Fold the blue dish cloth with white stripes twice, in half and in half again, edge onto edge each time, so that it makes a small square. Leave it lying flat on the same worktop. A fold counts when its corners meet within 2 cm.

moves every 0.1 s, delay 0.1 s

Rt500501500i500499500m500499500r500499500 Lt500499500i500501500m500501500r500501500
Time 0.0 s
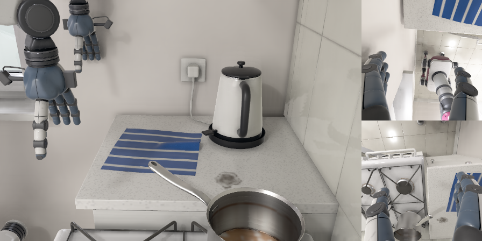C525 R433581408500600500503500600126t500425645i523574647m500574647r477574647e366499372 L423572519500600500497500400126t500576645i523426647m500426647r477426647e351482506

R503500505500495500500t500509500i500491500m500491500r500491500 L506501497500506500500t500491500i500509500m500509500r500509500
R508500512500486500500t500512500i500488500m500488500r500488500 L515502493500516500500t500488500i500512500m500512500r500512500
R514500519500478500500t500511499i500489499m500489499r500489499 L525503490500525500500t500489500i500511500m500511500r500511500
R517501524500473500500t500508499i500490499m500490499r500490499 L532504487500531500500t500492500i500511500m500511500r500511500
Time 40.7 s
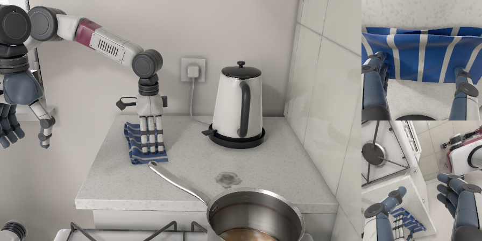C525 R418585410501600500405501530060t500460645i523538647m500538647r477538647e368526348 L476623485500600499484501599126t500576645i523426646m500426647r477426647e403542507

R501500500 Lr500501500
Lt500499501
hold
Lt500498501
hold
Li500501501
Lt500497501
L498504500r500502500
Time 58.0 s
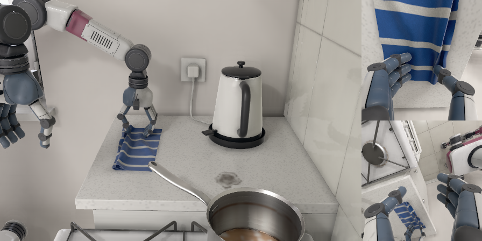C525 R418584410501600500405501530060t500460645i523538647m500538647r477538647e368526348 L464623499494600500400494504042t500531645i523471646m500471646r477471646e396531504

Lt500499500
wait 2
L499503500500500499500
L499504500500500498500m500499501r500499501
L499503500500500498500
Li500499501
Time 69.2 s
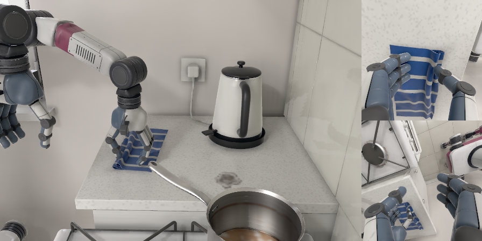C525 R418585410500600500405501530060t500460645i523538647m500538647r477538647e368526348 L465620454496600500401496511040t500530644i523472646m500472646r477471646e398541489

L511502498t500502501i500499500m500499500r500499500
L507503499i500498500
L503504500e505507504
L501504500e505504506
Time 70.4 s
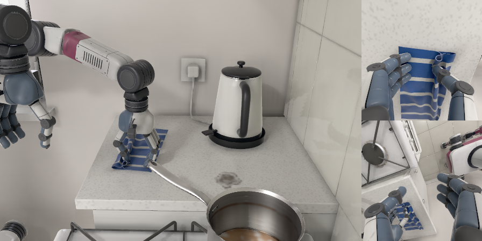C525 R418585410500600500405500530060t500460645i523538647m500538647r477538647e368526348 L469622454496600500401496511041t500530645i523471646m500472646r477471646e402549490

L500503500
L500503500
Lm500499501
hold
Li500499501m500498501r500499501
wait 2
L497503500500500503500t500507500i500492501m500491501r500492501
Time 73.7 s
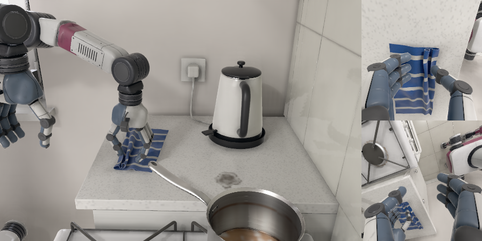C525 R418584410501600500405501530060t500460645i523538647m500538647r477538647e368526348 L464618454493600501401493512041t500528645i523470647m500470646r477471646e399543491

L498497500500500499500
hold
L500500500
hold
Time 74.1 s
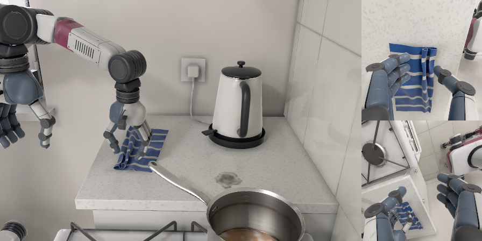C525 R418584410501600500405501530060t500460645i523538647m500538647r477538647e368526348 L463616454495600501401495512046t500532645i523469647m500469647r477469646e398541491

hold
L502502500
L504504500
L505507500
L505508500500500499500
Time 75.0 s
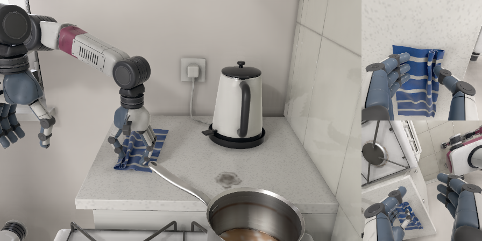C525 R418584410501600500405501530060t500460645i523538647m500538647r477538647e368526348 L466620454495600501401495512046t500532645i523469647m500469647r477469646e400545490

hold
L500501500
L500501500
L500501500
hold
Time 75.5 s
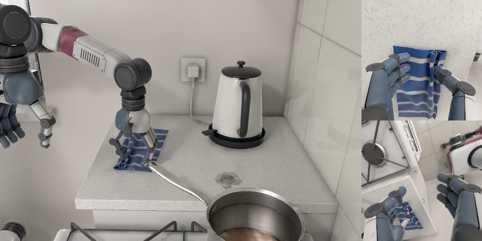C525 R418585410501600500405501530060t500460645i523538647m500538647r477538647e368526348 L466621454495600501401495512046t500532645i523469647m500469647r477469646e400546490

hold
L500501500
L500503500
L500504500
L500503500
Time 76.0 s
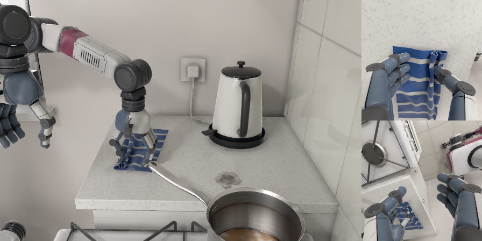C525 R418585410500600500405500530060t500460645i523538647m500538647r477538647e368526348 L466622454495600501401495512046t500532645i523469647m500469647r477469646e401546490

L500502500
L500502500
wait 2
L497502500t500510500i500490500m500491500r500490500
L494502501t500520500i500480500m500481500r500480500
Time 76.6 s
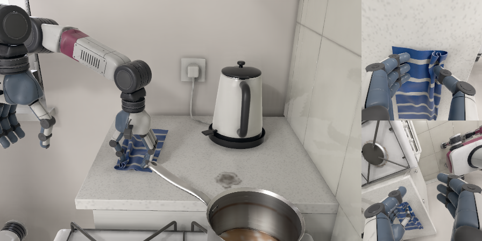C525 R418585410500600500405500530060t500460645i523538647m500538647r477538647e368526348 L466623454496600501401496512046t500532645i523469646m500469647r477469646e401547490

L492502501500500500500t500522499i500478499m500479499r500478499
L493502501t500517499i500481499m500482499r500482499
L493502501500500500500t500504500i500488499m500489499r500489499
L493502501t500497500
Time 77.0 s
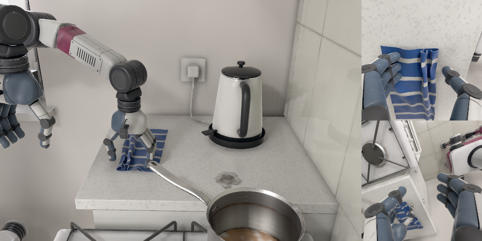C525 R418585410500600500405500530060t500460645i523538647m500538647r477538647e368526348 L464623454496600501401496512085t500552645i523449646m500449646r477449646e399542491

Li500498501m500499500r500498500
Li500502501m500502500r500502500
Li500506501m500505500r500504500
Li500507501m500506501r500506501
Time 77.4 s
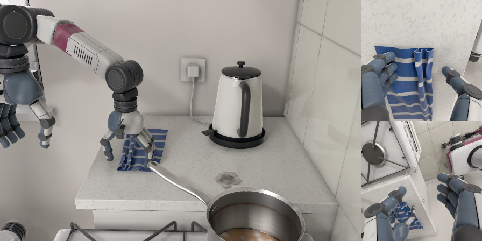C525 R418585410500600500405500530060t500460645i523538647m500538647r477538647e368526348 L462623454497600500401497512088t500549644i523443646m500444646r477444646e398540491

Li500509501m500507501r500506501
Li500509501m500506501r500506501
Li500509501m500505501r500506501
Li500508500m500504500r500505500
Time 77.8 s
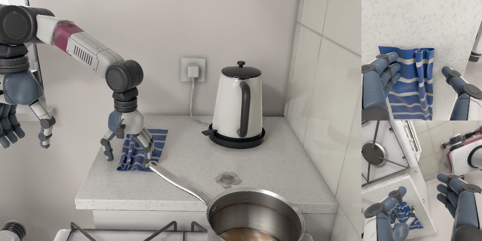C525 R418585410500600500405501530060t500460645i523538647m500538647r477538647e368526348 L462623454497600500401497512081t500549644i523449646m500451646r477450646e398540491

Lm500503500r500504500
Li500505500r500503500
Lm500502500
Li500502501
L499500500500502501500i500501501m500501500
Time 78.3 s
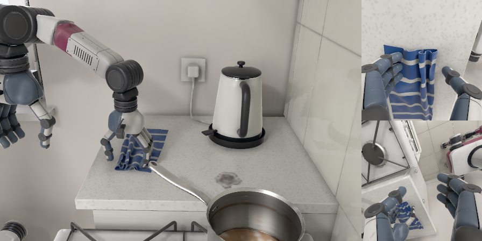C525 R418585410500600500405500530060t500460645i523538647m500538647r477538647e368526348 L462623454497600500401497512078t500549645i523456646m500454646r477454646e398540491

L499495500500505501500i500500501
L500490500500508501500m500499500
L501487500500512501500i500498500m500498500r500499500
L500489500500515500500r500498500
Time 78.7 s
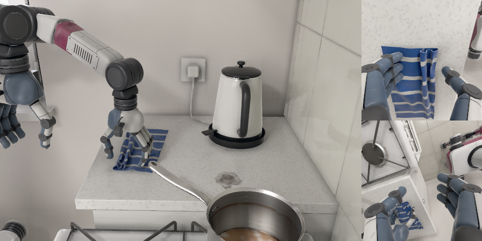C525 R418585410500600500405500530060t500460645i523538647m500538647r477538647e368526348 L462621454496600500402496519077t500549644i523456647m500455646r477455647e398539492

L500492499499518500500i500498499
L501494499499521501500
L502495500499524501500i500499500
L502496500499527501500
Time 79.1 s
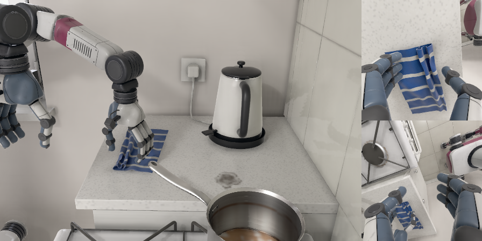C525 R418584410501600500405501530060t500460645i523538647m500538647r477538647e368526348 L462617454496600500410496544078t500549644i523454646m500453646r477453647e398539493

L502496499499530501500
L503496499499532501500
L503497499498533501500
L503497499498534501500
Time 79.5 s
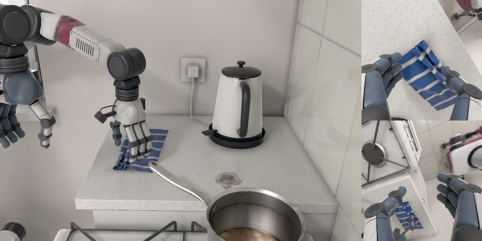C525 R418584410501600500405501530060t500460645i523538647m500538647r477538647e368526348 L463615454495600501437496578078t500549644i523453647m500453646r477453647e400541495

L503498498498535500500
L503499498498535500500
L502499499498534501500
L503499499498533501500
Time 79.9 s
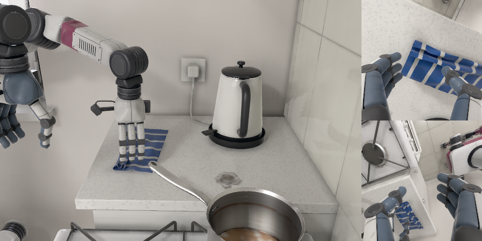C525 R418584410501600500405501530060t500460645i523538647m500538647r477538647e368526348 L464614453495600500477498597078t500549644i523453647m500453646r477453647e401544496

L502500499499533501500
L502501499498534501500
L502501499498536501500
L503500499497538500500
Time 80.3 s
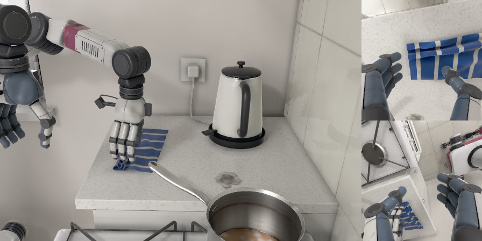C525 R418585410501600500405501530060t500460645i523538647m500538647r477538647e368526348 L465613453493600501532501595078t500549644i523453647m500453646r477453647e403547496

L503500498497540501500
L503500499498540501500
L502501499498539501500
L502500499497537500500
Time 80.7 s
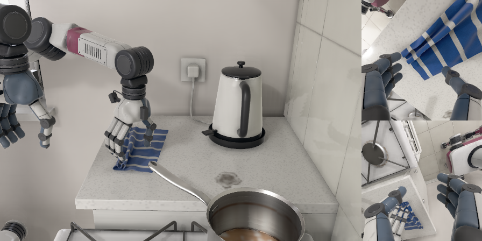C525 R418584410501600500405501530060t500460645i523538647m500538647r477538647e368526348 L466613452492600501574505567078t500549644i523453647m500453646r477453647e404551495

L502500499497534500500
L502500499498531501500
L502501499498527501500
L502501499498520500500
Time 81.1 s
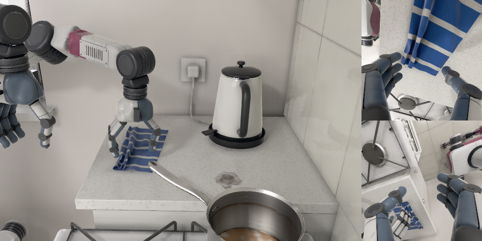C525 R418584410501600500405501530060t500460645i523538647m500538647r477538647e368526348 L467613452492600501599508515078t500549644i523453647m500453646r477453647e405553495

L501500500499513500500
L500499500500508500500
L500500500500504500500
hold
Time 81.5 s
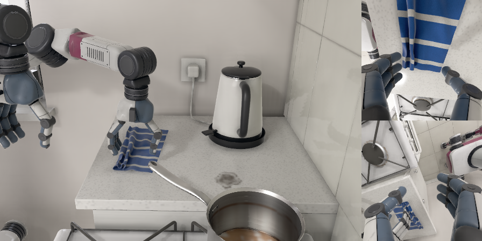C525 R418584410501600500405501530060t500460645i523538647m500538647r477538647e368526348 L467613452492600501599508492078t500549644i523453647m500453646r477453647e405555494

hold
hold
L499501501t500492500i500507500m500508500r500508500
L498502502t500487500i500512500m500512500r500512500
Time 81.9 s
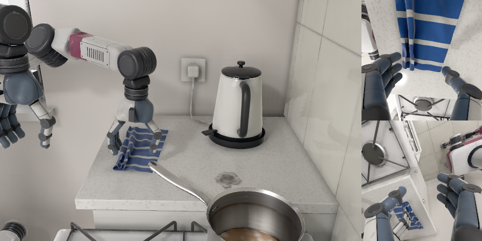C525 R418585410500600500405500530060t500460645i523538647m500538647r477538647e368526348 L467614452492600501599508491078t500549644i523453647m500453646r477453647e405555494

L497503502499499499500i500512500m500512500r500512500e501494513
L497504501t500489500i500510500m500506500r500505500
L499506501i500503500m500504500r500504500
L500508500t500498500i500503500m500503500r500503500
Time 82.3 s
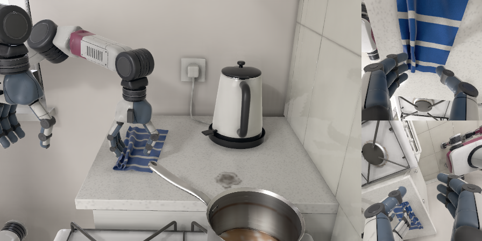C525 R418585410500600500405501530060t500460645i523538647m500538647r477538647e368526348 L466615453493600500599507492053t500536645i523466647m500465647r477465647e406553498

L501511499t500495500i500504500m500503500
L501511500t500485497i500510498m500508499r500508499
L500510500t500496500i500503500m500502500r500503500
L500508500t500502501i500498500r500501500
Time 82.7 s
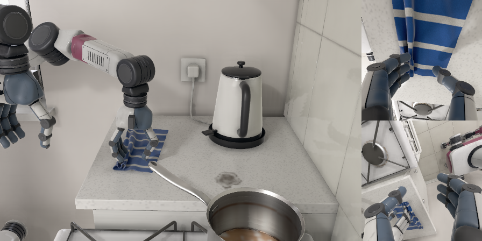C525 R418585410500600500405500530060t500460645i523538647m500538647r477538647e368526348 L467619453493600500599507492039t500527644i523473646m500470646r477470646e406554498

L500507500r500498500
L500505500
hold
hold
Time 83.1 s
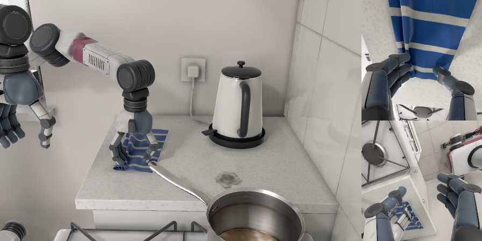C525 R418585410500600500405500530060t500460645i523538647m500538647r477538647e368526348 L467622453493600500599507492044t500531645i523469646m500469646r477469646e407555498

Lt500501500
hold
L500501500
L500502500
L500503500
L500503500
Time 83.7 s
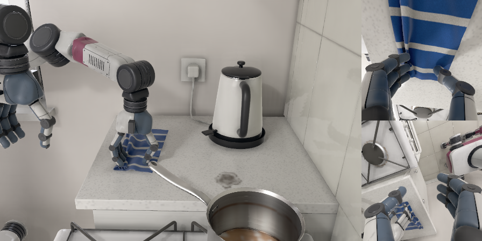C525 R418585410500600500405500530060t500460645i523538647m500538647r477538647e368526348 L467622453493600500599507492045t500532645i523469646m500469647r477469646e407555498

L500503500
hold
Lt500501500
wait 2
L498502500500500499500t500510500i500491500m500492500r500492500
L495503500t500514500i500488500m500490500r500490500
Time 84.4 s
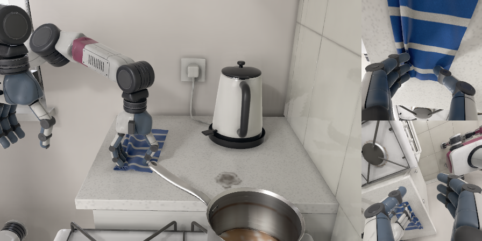C525 R418585410500600500405500530060t500460645i523538647m500538647r477538647e368526348 L467623453493600500599507492045t500532645i523469646m500469647r477469646e407555499

L493502501500500499500t500515499i500488500
L494502501500500499500t500513499i500495500
L496502501t500510500i500499500
Li500502500
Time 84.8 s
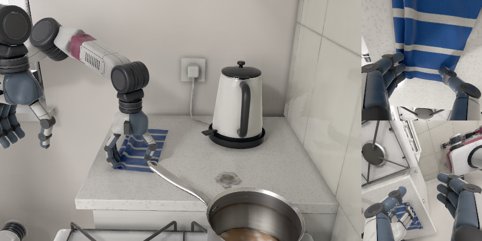C525 R418585410500600500405500530060t500460645i523538647m500538647r477538647e368526348 L464623453496600500600504492066t500544644i523457647m500460647r477460646e406551502

L500501500
Lt500497500m500501500r500502500
Lt500490500i500503500m500504500r500504500
Lt500484500i500505500m500507500r500507500
Lt500484499i500506499m500507499r500507499
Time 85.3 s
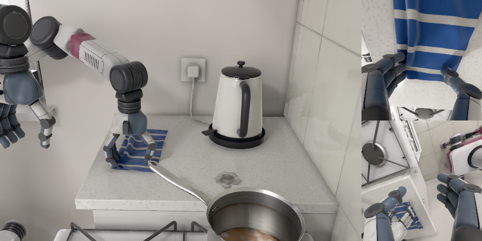C525 R418585410500600500405500530060t500460645i523538647m500538647r477538647e368526348 L464623453496600500600504492067t500546644i523460646m500461647r477461646e406551502

Lt500490500i500505500m500506500r500506500
Li500505500m500505500r500505500
Li500504500m500504500r500504500
Li500504500m500503500r500503500
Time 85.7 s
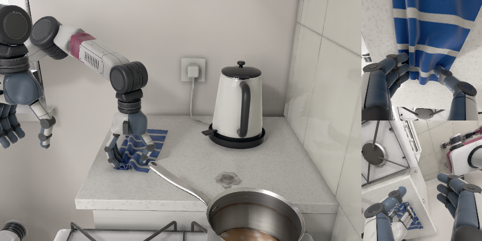C525 R418585410500600500405500530060t500460645i523538647m500538647r477538647e368526348 L464623453496600500600504492046t500533644i523466646m500469646r477468646e406551502

hold
Lm500502500r500502500
hold
L499501500t500505501i500495501m500495501r500495501
L498502500t500516501i500484501m500483501r500483501
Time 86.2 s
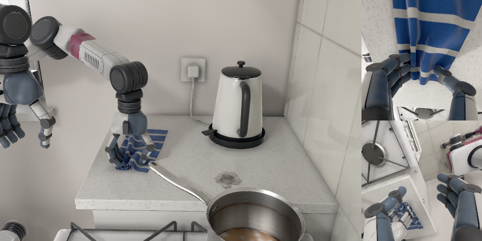C525 R418585410500600500405501530060t500460645i523538647m500538647r477538647e368526348 L464623453496600500600504492042t500532644i523470646m500472646r477472646e406551502

L497502500t500524500i500476500m500474500r500475500
L497502501t500524500i500480499m500478499r500478499
L497502501500500500500t500520499i500488499r500487499
L497502500t500515499
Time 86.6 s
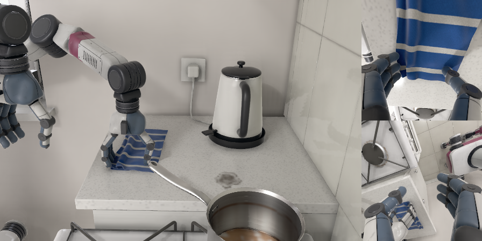C525 R418585410500600500405501530060t500460645i523538647m500538647r477538647e368526348 L463623453496600500600504492088t500553645i523447647m500448647r477447647e406550503

L497500500t500511498m500498500
L499498500
L501494500500500502500t500503499
L502489500t500496501
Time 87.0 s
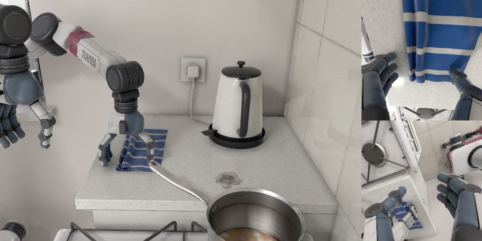C525 R418585410500600500405500530060t500460645i523538647m500538647r477538647e368526348 L462622453496600500600504492103t500564644i523445647m500444646r477445646e405549504

L503485500500500502500t500494501
L504484499t500494501
L503491499t500496501
L501497500
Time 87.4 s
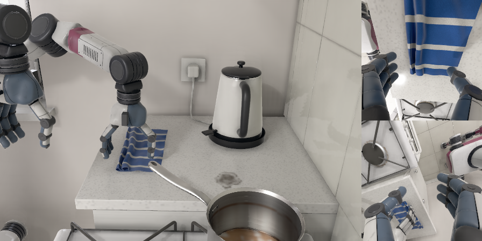C525 R418584410501600500405501530060t500460645i523538647m500538647r477538647e368526348 L463616453494600500599506492098t500559644i523444647m500444647r477444646e405549502

hold
hold
L504501502t500497500i500504500m500504500r500504500
L507501503501499499500t500489500i500512500m500512500r500512500
L508502503501498499500t500489500i500512500m500512500r500513500
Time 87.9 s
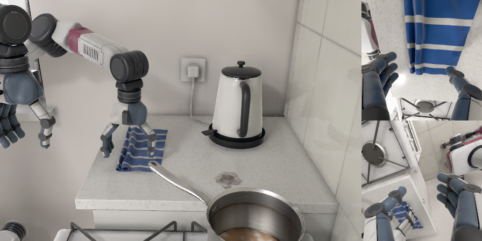C525 R418584410501600500405501530060t500460645i523538647m500538647r477538647e368526348 L464616453494600500600506492095t500558645i523445646m500445647r477445646e405549501

L507503502500498499500t500490500i500512500m500512500r500512500
L506505501t500494500i500505500m500505500r500505500
L504507500t500495500i500504500m500505500r500504500
L502508500t500494500
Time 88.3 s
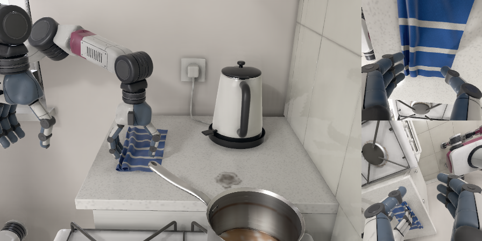C525 R418584410501600500405501530060t500460645i523538647m500538647r477538647e368526348 L467617454495600501600505494071t500547645i523459646m500458647r477459646e406552500

L501508500t500497500i500505500m500505500r500505500
L502508500i500501500m500501500r500501500
L502507500t500494499i500503500m500503500r500503500
L503505500t500498500i500499500m500499500r500499500
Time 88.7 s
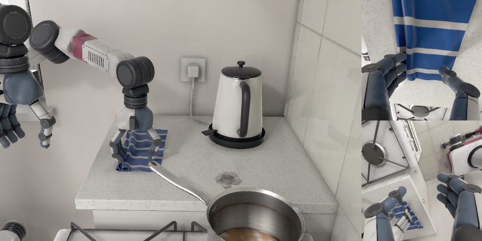C525 R418584410501600500405501530060t500460645i523538647m500538647r477538647e368526348 L468621454495600500600505494063t500543645i523462647m500462647r477462646e406554499

L504503500
L503502500
hold
hold
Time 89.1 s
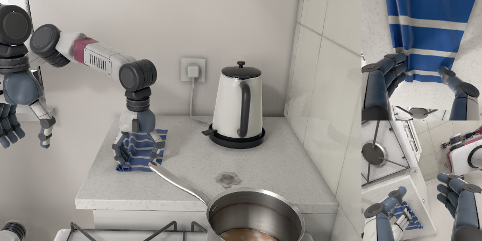C525 R418585410500600500405501530060t500460645i523538647m500538647r477538647e368526348 L469622454495600500600505494062t500541645i523461647m500462647r477462646e407556498

hold
L500501500
L500503500
L500503500
L500503500r500500501
hold
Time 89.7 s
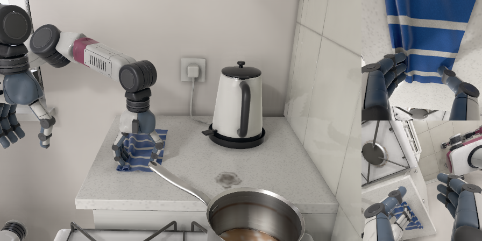C525 R418585410500600500405501530060t500460645i523538647m500538647r477538647e368526348 L469623454495600500600505494062t500541645i523461646m500461646r477461646e407556498

L500502500500500500500
Lt500499500
Lr500500499
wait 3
L496502500t500509500i500492500m500491500r500492500
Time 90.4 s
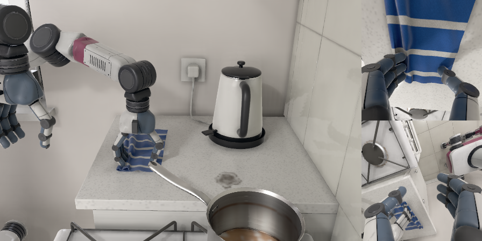C525 R418585410500600500405500530060t500460645i523538647m500538647r477538647e368526348 L469623454496600500600504495062t500541645i523461646m500461647r477461646e407555499

L493502501500500500500t500520499i500483500m500483500r500484500
L491502501t500530498i500479500m500479500r500477500
L491502501500500500500t500529497i500482500m500482500r500483500
L491501500t500523496r500490500
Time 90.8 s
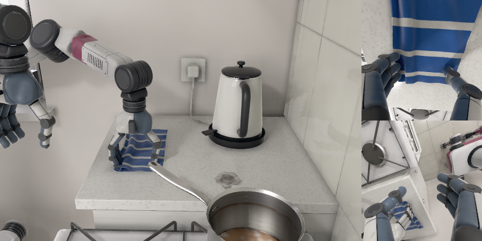C525 R418585410500600500405501530060t500460645i523538647m500538647r477538647e368526348 L467623454497600500600503495092t500556645i523446647m500446647r477446647e406552501

L492500501t500512497
L495499501t500505498
L499497500t500494502
L500492499t500491503
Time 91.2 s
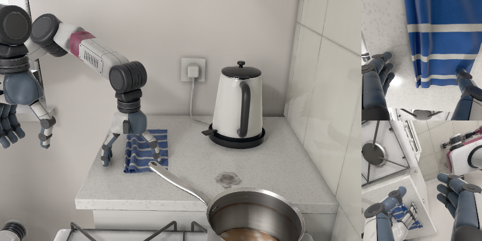C525 R418585410500600500405500530060t500460645i523538647m500538647r477538647e368526348 L464623454497600500600503495122t500576642i523436647m500436647r477436647e405549504

L500488499500500501500t500491503
L500484500
L500485500500500501500
L500491500
